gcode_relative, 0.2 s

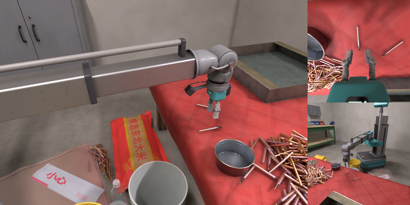R 677 778 82, 0 0 -100, -70 71 0, 30. Camera 816 193 516, -45 69 -56, 85 53 -3

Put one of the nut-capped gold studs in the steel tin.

G91 G1 X0.0 Y0.1 Z-20.3
